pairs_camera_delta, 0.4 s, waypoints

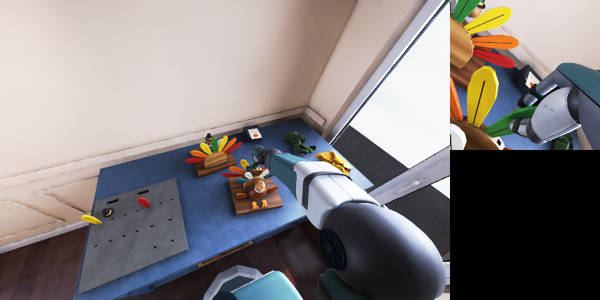R 157 54 758, 9 54 84, -13 -83 55, 3, tips 15 36 124, 21 54 126, 4 55 125. Base. Head 70 50. Camera 855, 0 -64 -77

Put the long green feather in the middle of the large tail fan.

position x=+0 y=+1 z=+1 rotation rx=-0.1 ry=-0.1 rz=+0.0 grip=+21 thumb thumb_x=+0 thumb_y=-8 thumb_z=+0 index index_x=+0 index_y=+12 index_z=+0 middle middle_x=+0 middle_y=+11 middle_z=+0 | base forward=+0 left=+0 turn_left=+0.0
